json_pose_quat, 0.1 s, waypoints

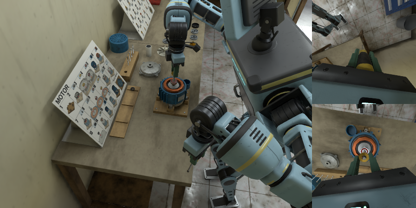R 397 -117 206, 0 0 -100, -9 100 0, 29. L 393 351 257, 0 0 -100, 77 64 0, 29. Base. Camera 559 726 927, -6 -67 -74, -100 9 1
{"right": {"position": [0.397, -0.117, 0.206], "rotation": [0.001, 0.045, -0.999, 0.000], "gripper": 0.029}, "left": {"position": [0.393, 0.351, 0.257], "rotation": [0.001, -0.422, -0.907, 0.000], "gripper": 0.029}, "base": [0.000, 0.000, 0.000]}

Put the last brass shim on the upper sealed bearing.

{"right": {"position": [0.397, -0.117, 0.169], "rotation": [0.001, 0.046, -0.999, 0.001], "gripper": 0.024}, "left": {"rotation": [0.002, -0.423, -0.906, 0.001], "gripper": 0.000}}
